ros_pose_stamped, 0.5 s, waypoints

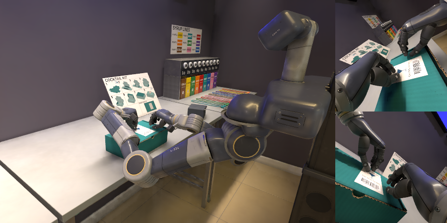R 578 46 977, 70 1 -71, 71 1 70, 5, tips 14 37 124, 21 57 125, 4 57 125, -12 58 121, -27 60 109. L 631 125 978, 16 -44 -88, -32 82 -47, 4, tips 27 -38 124, 21 -57 125, 4 -57 126, -12 -57 121, -27 -59 109. Base. Camera -102 743 1368, 61 -73 -31, -75 -66 4
right_pose: {position: {x: 0.5781, y: 0.0459, z: 0.9773}, orientation: {x: 0.649, y: 0.659, z: 0.271, w: 0.267}}
right_gripper: {position: 0.0046}
right_thumb: {thumb_x: 0.0141, thumb_y: 0.0374, thumb_z: 0.1244}
right_index: {index_x: 0.0211, index_y: 0.0569, index_z: 0.1252}
right_middle: {middle_x: 0.0040, middle_y: 0.0570, middle_z: 0.1254}
right_ring: {ring_x: -0.0122, ring_y: 0.0578, ring_z: 0.1212}
right_little: {little_x: -0.0275, little_y: 0.0603, little_z: 0.1093}
left_pose: {position: {x: 0.6311, y: 0.1245, z: 0.9776}, orientation: {x: -0.178, y: 0.954, z: -0.238, w: 0.040}}
left_gripper: {position: 0.0042}
left_thumb: {thumb_x: 0.0270, thumb_y: -0.0376, thumb_z: 0.1237}
left_index: {index_x: 0.0206, index_y: -0.0567, index_z: 0.1254}
left_middle: {middle_x: 0.0041, middle_y: -0.0568, middle_z: 0.1256}
left_ring: {ring_x: -0.0121, ring_y: -0.0568, ring_z: 0.1214}
left_little: {little_x: -0.0272, little_y: -0.0585, little_z: 0.1089}
base: {forward: 0.0000, left: 0.0000, turn_left: 0.000}

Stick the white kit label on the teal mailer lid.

right_pose: {position: {x: 0.5804, y: 0.0469, z: 0.9697}, orientation: {x: 0.650, y: 0.661, z: 0.268, w: 0.264}}
right_gripper: {position: 0.0192}
right_thumb: {thumb_x: 0.0173, thumb_y: 0.0220, thumb_z: 0.1266}
right_index: {index_x: 0.0207, index_y: 0.0577, index_z: 0.1253}
right_middle: {middle_x: 0.0041, middle_y: 0.0575, middle_z: 0.1253}
right_ring: {ring_x: -0.0122, ring_y: 0.0584, ring_z: 0.1212}
left_pose: {position: {x: 0.6578, y: 0.1263, z: 0.9723}, orientation: {x: -0.179, y: 0.955, z: -0.235, w: 0.040}}
left_gripper: {position: 0.0161}
left_thumb: {thumb_x: 0.0063, thumb_y: -0.0261, thumb_z: 0.1259}
left_index: {index_x: 0.0206, index_y: -0.0560, index_z: 0.1250}
left_middle: {middle_x: 0.0041, middle_y: -0.0561, middle_z: 0.1250}
left_ring: {ring_x: -0.0121, ring_y: -0.0569, ring_z: 0.1214}
left_little: {little_x: -0.0273, little_y: -0.0592, little_z: 0.1089}
base: {forward: 0.0002, left: 0.0001, turn_left: 0.000}
